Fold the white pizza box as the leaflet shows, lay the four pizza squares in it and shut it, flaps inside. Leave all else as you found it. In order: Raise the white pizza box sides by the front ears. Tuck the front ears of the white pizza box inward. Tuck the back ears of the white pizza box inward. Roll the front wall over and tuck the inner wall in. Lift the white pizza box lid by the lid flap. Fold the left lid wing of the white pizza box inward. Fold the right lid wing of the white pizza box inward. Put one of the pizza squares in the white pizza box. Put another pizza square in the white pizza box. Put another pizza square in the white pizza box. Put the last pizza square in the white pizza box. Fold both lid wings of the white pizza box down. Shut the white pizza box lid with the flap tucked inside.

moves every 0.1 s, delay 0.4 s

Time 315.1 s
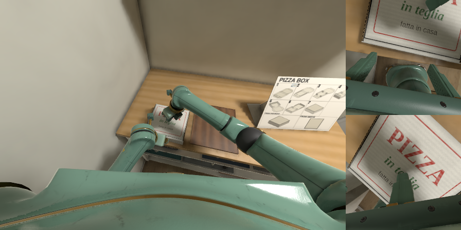C557 R493643332473596506576517562000e564595284 L478643305508593537597501475099e431617232

R500500499
hold
R501499499500500500514 L500499500
R504498499500501500507 L498496502500499498500
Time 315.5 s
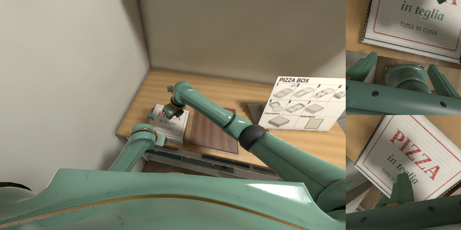C557 R494637332473596506576517562000e566594285 L478643305508593537597501475099e431617232

R509496498500501500513 L497492506501498497500
R514494497501501499500 L495489510502496495500e496500505
R519491496502502499513 L494486513503495494500
R523489496502502500500 L491483517503494493500
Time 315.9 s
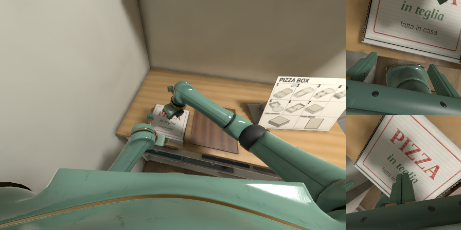C557 R494637332473596506576517562010e566594285 L478643305508593537597501475099e432617232

R527488495502502500513 L489482521504493492500
R529488495503502499500 L488482523504493492500
R529488495503503499513 L487483523504493492500
R529488495502503499500 L488484523503494492500
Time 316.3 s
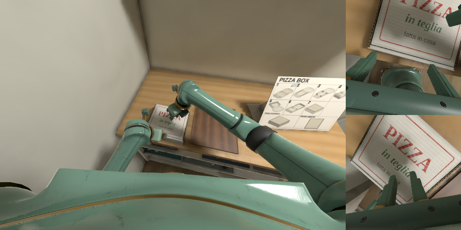C557 R501634330474596509578516561026e571594284 L476638310513591540598495480099e431617233

R529488495502502499512 L488484524503494492500
R529488495502502500500 L487485525503494493500
R529488494502503500513 L487485527504494493500
R529488494502503499500 L486486528504494493500
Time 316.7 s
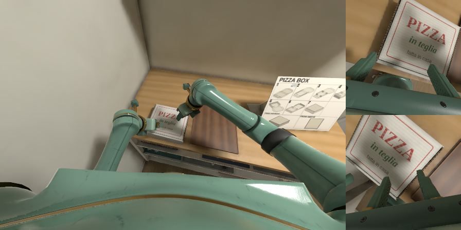C557 R513629328475596514580513558052e583593281 L471631319519587546598484490099e430617237

R528487495502503499509 L485488527503495494500
R525489496502502499500e519494489 L486490524502495495500
R521492497502502499504 L488493521502496496500
R516494498 L491495516502497497500
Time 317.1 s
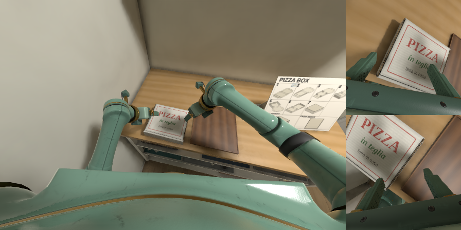C557 R525624326476595518583510556077e594590277 L466625330524582552596473497099e429617243

R511495498501501500500 L493497512502498498500
R506497499 L496498507
R502499499
L500499500500500500500
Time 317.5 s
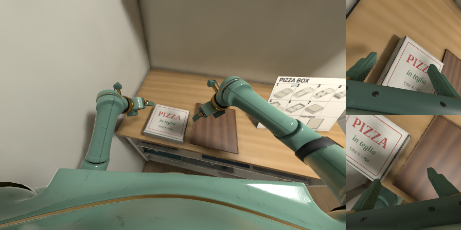C557 R535620325478595522584508553090e603587273 L460621340527579556594467502099e427615250

L500500499
hold
hold
hold
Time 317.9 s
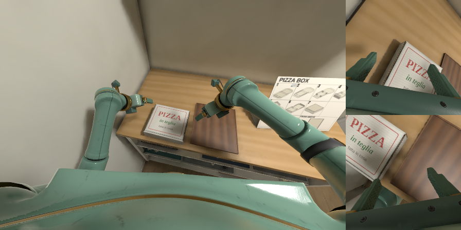C557 R537619324478595523585508553090e605586271 L459621343527578557594465503099e427615251

hold
hold
hold
hold
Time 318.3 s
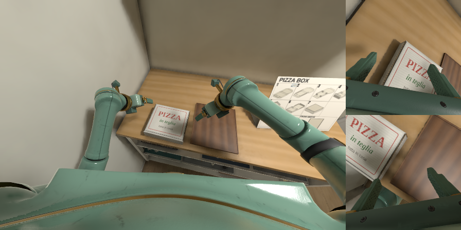C557 R537619324478595523585507553090e605586271 L459621342527578557594465503099e427615251

hold
hold
hold
hold
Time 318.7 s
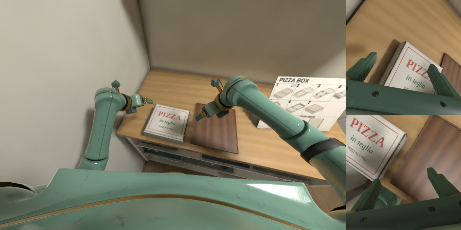C557 R537619324478595523585507553090e605586271 L459621342527578557594465503099e427615251

done
